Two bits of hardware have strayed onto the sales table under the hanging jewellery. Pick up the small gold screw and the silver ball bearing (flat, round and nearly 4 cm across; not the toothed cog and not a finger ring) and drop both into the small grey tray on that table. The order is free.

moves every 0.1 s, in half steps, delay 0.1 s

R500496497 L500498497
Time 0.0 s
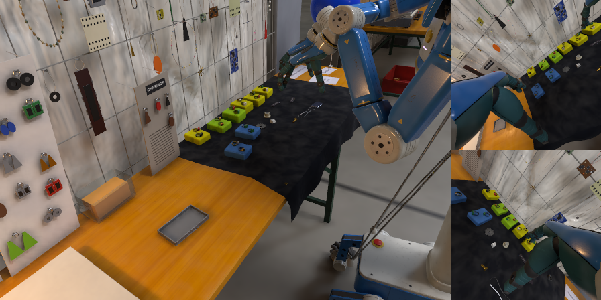C533 R561617561500600500409500543096t515488623i521606624m504606625e659567587 L549599482500600500591500458096t515512623i521394624m504394625e592613421

B501495500
B502482502
B503466503
L507496512 B504454504
B505450505
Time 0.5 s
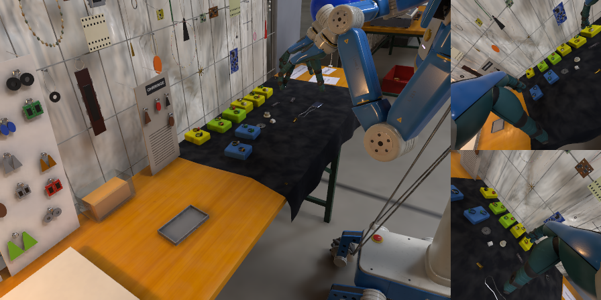C533 R562616567500600501409500542096t515488623i521606624m504606625e660567594 L551600487501600501591500458096t515512623i521394624m504394625e594613428

R510502515 B505453504
B504467503
B502484501
hold
hold
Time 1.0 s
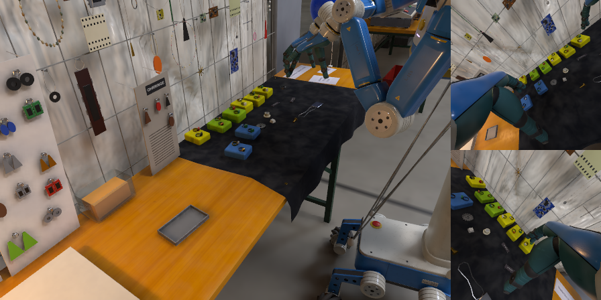C533 R569618588500600498409500541096t515488623i521606624m504606625e665567613 L558599509500600498591500459096t515512623i521394624m504394625e601613446

hold
hold
hold
hold
hold
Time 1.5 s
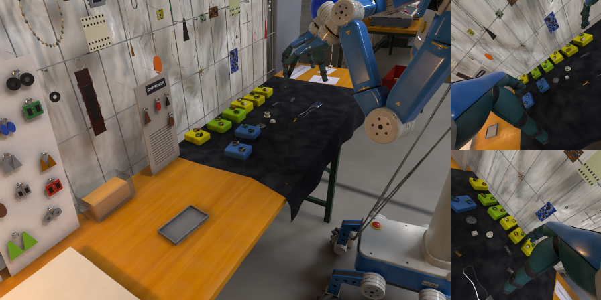C533 R567616584500600500409500541096t515488623i521606624m504606625e665567612 L557599504500600500591500459096t515512623i521394624m504394625e601613445

hold
hold
hold
hold
R502498499 L502498499i499500500m500505500
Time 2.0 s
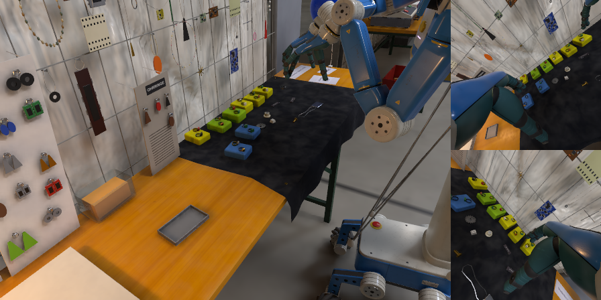C533 R567617584500600500409500541096t515488623i521606624m504606625e665567612 L557599505500600500591500459096t515512623i521394624m504394625e601613445

Li497500500m500529496
Li496500500m501553477
R502496499 Li495500500m502552460
Lm501530456
Lm501510472
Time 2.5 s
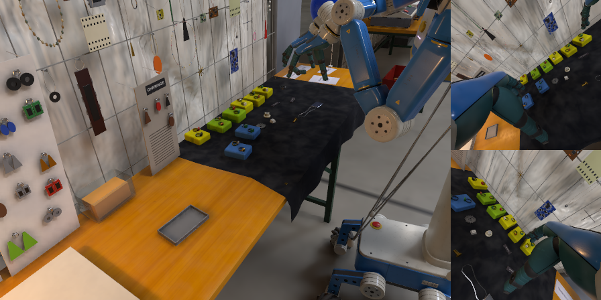C533 R568617585500600500409500541096t515488623i521606624m504606625e665567612 L557599505500600499591500459074t515512623i516395624m505452594e601613445

Lm501501489
Lm500501496
hold
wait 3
R500508518500506500500t500508501i500493501m500492500 L503518513500502500500t500492502i500514502
R497520541500512500500t500512501i500488501m500488500 L503538529500504500500t500488501i500517498e502502483
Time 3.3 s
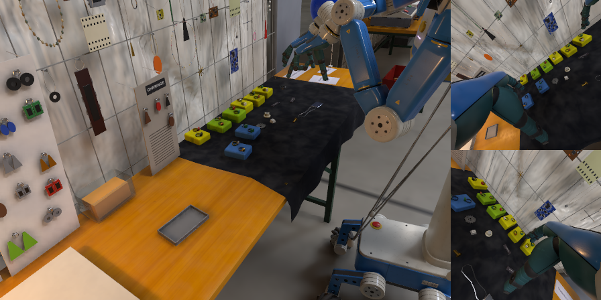C533 R567617585500600500409500541096t515488623i521606624m504606625e665567612 L557599505500600500591500459071t515512623i515395624m506457574e601613445

R496530565500516500500t500513501i500486501m500488500 L504560546500504500500t500488501i500515496e479498465
R494534575500516500500t500512500i500489500m500488500 L503568554500504500500t500490498i500513485e456490456
R492538582500516500500t500505500i500498500m500498500 L503576557500504500500t500491493i501511485e445482458
R492540582500516500500t500516500i500491500m500495500 L503576557503504500500t500488485i500503492e456484474
R493540583500516500500t500505500i500498500m500498500 L503578557503504500500t500489485i500501496e481492495
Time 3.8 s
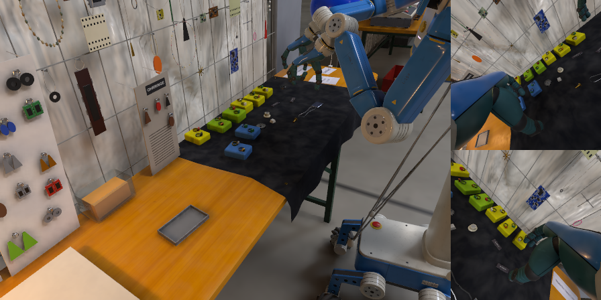C533 R566624600500600499414501551070t515505624i521589626m504590625e667568612 L558613516500600499590499456041t516495622i516421612m506457574e595611439

R493540583501516502500t501515499i500490500m500493500 L505578560503504500500t500494495i500502498e499500511
R494538585501516502500t500494500i500502500m500498500 L507576562502506499500t500493502i502510496m500500498e487492516
R493542583503516500500 L507578562t500499497i500500499m501500500e478490518
R492544582502516499500 L504578559503504500500t500495495i500504499m500500499e467484519
R491548577500516500500 L503578557503504500500t500502495i499496501m500500501e479488528
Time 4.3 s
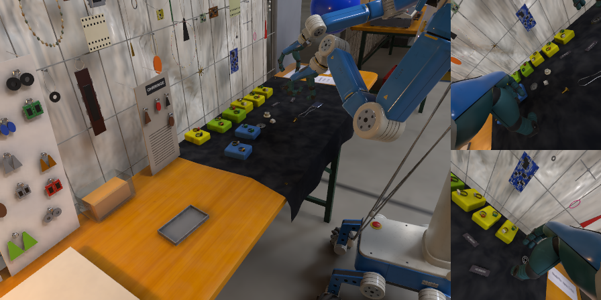C533 R565635621501600499422501562061t515510625i521585626m504586625e666570611 L559632531500600499588499453025t516482612i517427606m506457573e590609440

R494550575500516500500 L502578556503506500500m500500501
R495556569501514502500 L504580556
R497560559503516500500 L505576550501504502500t500501500
R498560548503516500500 L506570545501504502500i500499500
R498550535500514500500 L502558534
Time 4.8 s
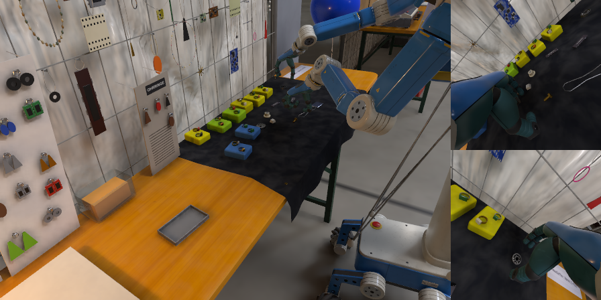C533 R563649638501600499430502572065t515507625i521587626m504586625e659575608 L559652545500600499587500450028t516484607i516423607m506457574e589608449

R497540525501510502500 L503546526502504499500
R500522513 L501524514
hold
R502496499
hold
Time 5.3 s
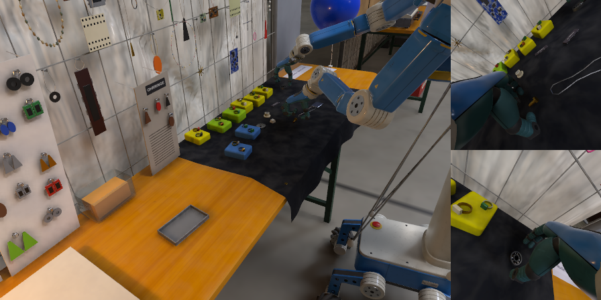C533 R562658645501600499436501577065t515507625i521587626m504586625e654579604 L560662551500600500585500448029t516484607i516423607m506457574e591607454

hold
L500498497
hold
R500492497 L502496496
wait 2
R503494497
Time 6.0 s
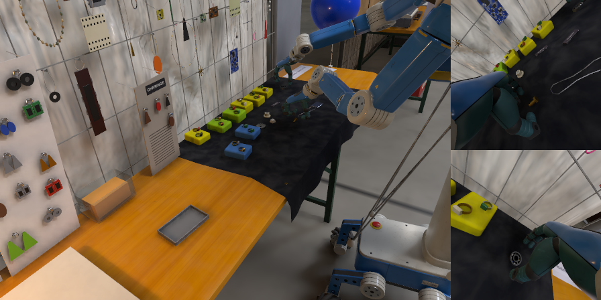C533 R562657645500600499436501577065t515507625i521587626m504586625e654579604 L560662551500600500586500448029t516484607i516423607m506457574e591608454

hold
hold
R500498497t500504500i500496500m500496500 L500498500t500497500i500501500
R500504497 L497502500t501493499i501507499m500500498
R499506496t500500499i500501500m500499500 L496506501t500497500i500501500m500499500
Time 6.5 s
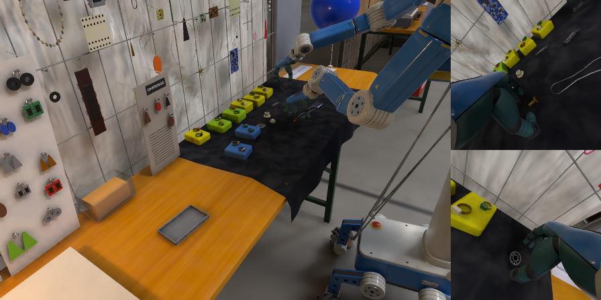C533 R562657645500600499436501577064t515507625i521586626m504586625e654579604 L560662551500600500585500448028t516483607i516423607m506457574e591608454

R500508497t500506500i500497500m500498500 L496508501t501493498i501507498m500500498
R499508498t500503500m500496500 L497508503t500499500i500503501m500500501
R499508498499500498500t500505500m500495500 L496508501501500502500t500499500i500504501
R499508498t500503500i500496500m500496500 L496508501t500500501i500503501
R500508497t501512499i500492499m500496499 L497510500t501498500i501504499
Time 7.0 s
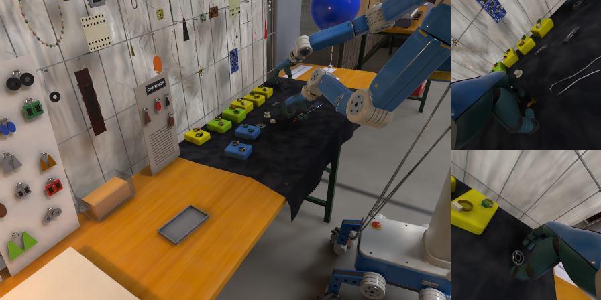C533 R562660645501600499436501577053t515513624i521581626m504580625e652580603 L559664552500600500585500448019t516477606i517430608m506456574e591607455

R500508497t500502500i500497500m500499500 L499510498t501490497i502510496m500500497
R500508497 L500510497t500498499i500503499m499500500
R502508499i500502500 L500510497t500501501i499497502m500500501
R502508496 L502510499
R502510496 L500510497
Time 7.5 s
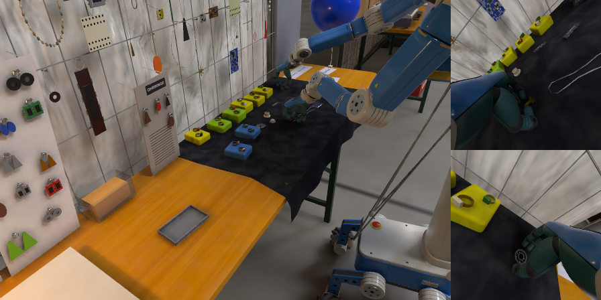C533 R562663645501600498436502577046t515517624i521577626m504578625e651581602 L558667552500600500586500448012t517473605i518435607m506457573e592607456

R502496499i500501500 L502496499
hold
hold
hold
Li500499500
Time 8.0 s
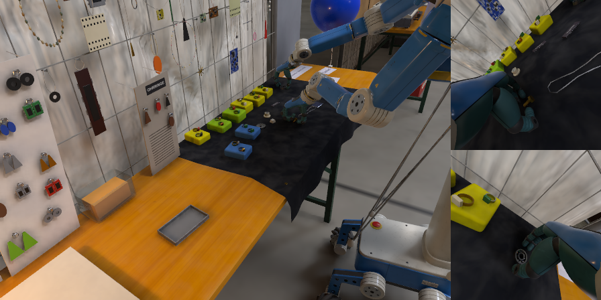C533 R562663645501600499436502577047t515516624i521578625m504578625e651582602 L558668552500600500586500448015t517474607i517432608m506456574e592607456

hold
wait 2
R502498496t500507500i500493500m500493500 L502500499t501495500i501505500
Rt500512500i500488500m500488500
Rt500512500i500488500m500488500 Li500505500
R502498499t500511500i500489500m500489500 Li500505500
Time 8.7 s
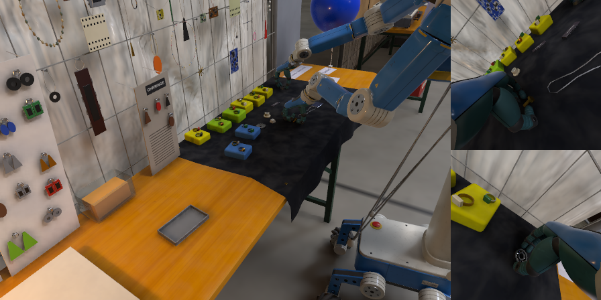C533 R562663645501600499436502577030t515524625i521569625m504569626e651582602 L558668552500600500586500448009t518471607i518436608m506456574e592607456

Rt500501499i500499499m500501499 Li500505500
Rt500505498i500497498m500501499 Lt500498500i501505500
Rt501509497i500495498m500500499 Lt500497500i501505500
Rm500498499 Lt500496500i501504501
Rt501509498i499493499m500496499 Lt500496500i500504501
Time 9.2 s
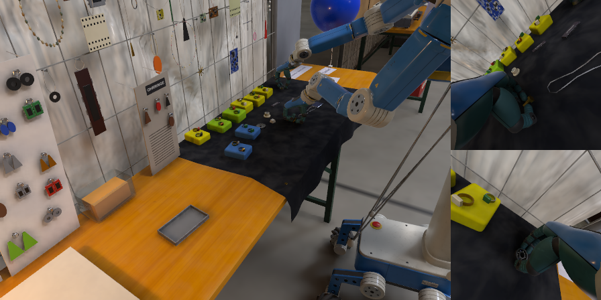C533 R562663645501600498436502577026t515527624i521568625m504567625e651582602 L558668552500600500586500448002t518468606i519443607m506456574e592607456

Ri499492498 Lt500496500i500504500
Lt500497500i500505500
Lt500500499i500501499
L500500497t500498498i500503498m500500498
Lt501496497i501504497m500500497
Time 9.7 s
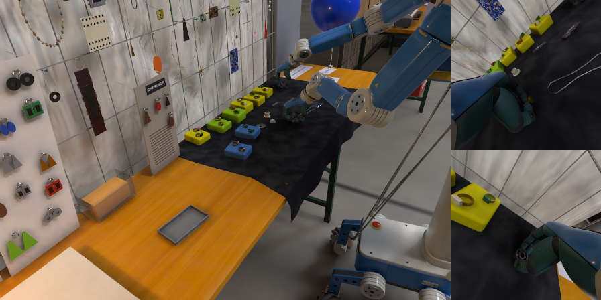C533 R562663645501600499436502577025t515527624i521567625m504566625e651582602 L558668552500600500586501448000t518465607i519446608m506456574e592607456

R500496497 L500496497m500500497
R500488497 L500490497t501495498i501505498m500500497
R502478496500496500500 L500480497t500495498m500500497
R500458490501484502500 L499466496i501505498m500500497
R499440480501470502500 L496452493m500500497
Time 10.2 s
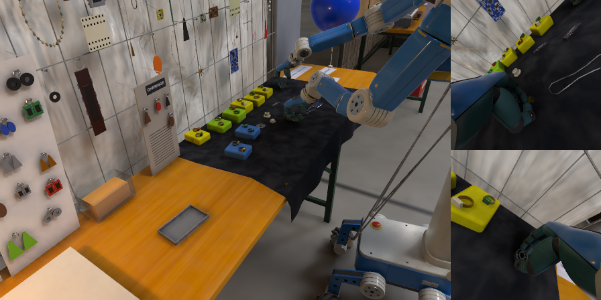C533 R562661645501600498435502576025t515527624i521567625m504566625e651581602 L558666552500600500585500448000t518464606i519447608m507456569e592607456

R496420464501462502500 L494436489i501506497m500500497
R495414447500462500500 L487426485
R491424422500462500500 L477422475t501494498m500500497
R488442404499460498500 L466430465
R487468399499460498500 L460452458e465488469
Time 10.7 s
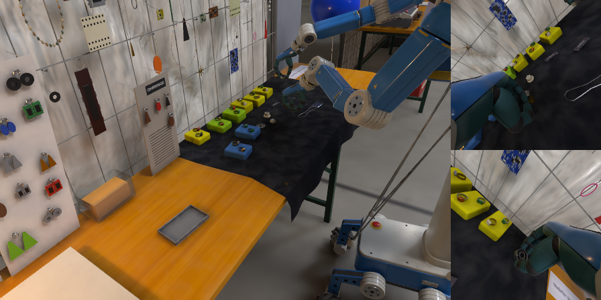C533 R560644633501600500415501553025t515527624i521567625m504566625e660573609 L555651549499600500586501448000t518464606i519447608m507456565e588607453

R489482414500464500500 L460474458m500499498e461484468
R492494447500478500500 L473490470499500498500e469486478
R498496476500490500500
hold
R503496500
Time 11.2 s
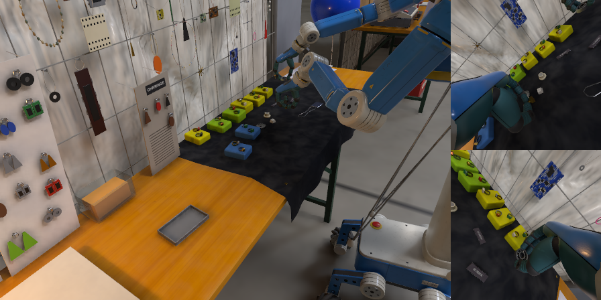C533 R558642619501600500406501535025t515527624i521567625m504566625e662572610 L548646542500600500585500448000t518464606i519447608m507455562e582604446

hold
B500502500
B501508500
B503516500
B505525500
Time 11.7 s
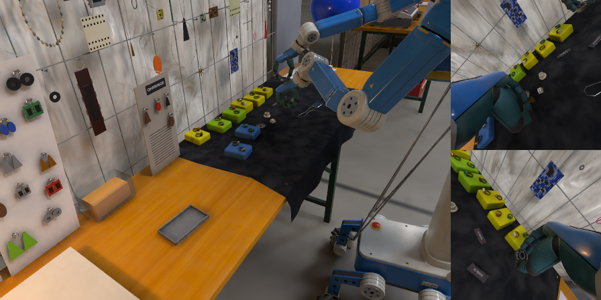C533 R558642619501600500406501535025t515527624i521567625m504566625e661571609 L548646542500600499585500448000t518464606i519447608m507455562e581604445

B506532501
B507540501
B508547501
B509554501
B510559501
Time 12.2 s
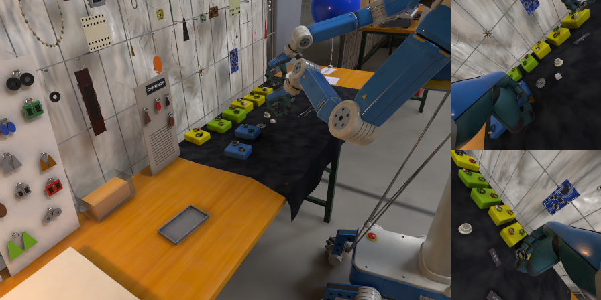C533 R546642601501600500406501534025t515527624i521567625m504566625e650572594 L536646524500600500586500448000t518464606i519447608m507455562e571604430

B510563501
B511568501
B512570502
B513572502
B512573501
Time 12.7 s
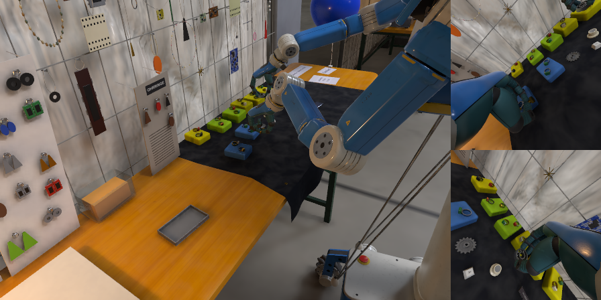C533 R526642572501600500406501534025t515527624i521567625m504566625e631572566 L516646495500600500586500449000t518464606i519447608m507455562e553604402

B512573501
B513575502
B512571502
B512570501
B511566501
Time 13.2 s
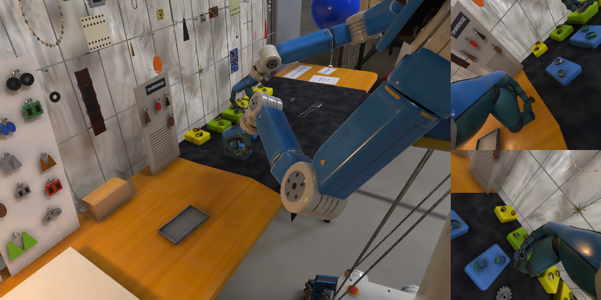C533 R504642539501600500406501533025t515527624i521567625m504566625e610572534 L495646462500600500586500449000t518464606i519447608m507455562e532604370

B511562501
B509555501
B508549501
B507543501
B506536501
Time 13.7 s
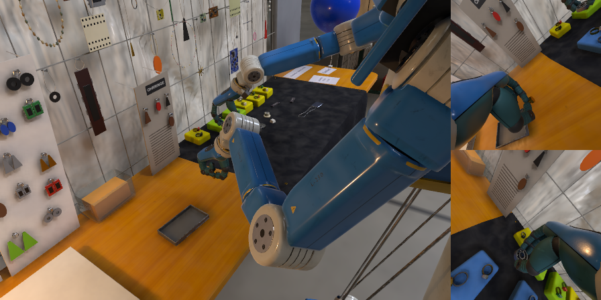C533 R487642514501600500406501533025t515527624i521567625m504566625e592571508 L478646437500600500586500450000t518464606i519447608m507455562e515604344

B505527501
B504521501
B502512500
hold
hold
